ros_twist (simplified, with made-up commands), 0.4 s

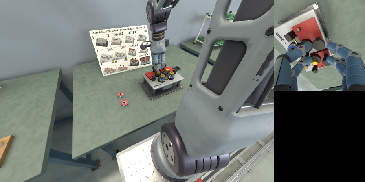R 708 -155 141, -5 -16 -99, 94 -35 1, 36, tips 18 -26 147, 18 26 146, -18 25 147, -18 -26 147. Base. Head -24 48. Camera 316 158 443, 61 -27 -74, -41 -91 0

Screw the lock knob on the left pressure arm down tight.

twist: {linear: {x: 0.032, y: 0.008, z: 0.000}, angular: {x: -0.01, y: 0.01, z: 2.08}}
gripper: {position: 0.036}
thumb: {thumb_x: 0.000, thumb_y: 0.000, thumb_z: 0.000}
index: {index_x: 0.000, index_y: 0.000, index_z: 0.000}
middle: {middle_x: 0.000, middle_y: 0.000, middle_z: 0.000}
ring: {ring_x: 0.000, ring_y: 0.000, ring_z: 0.000}
cmd_vel: {linear: {x: 0.000, y: 0.000}, angular: {z: 0.000}}
head: {pan: 0.00, tilt: 0.00}
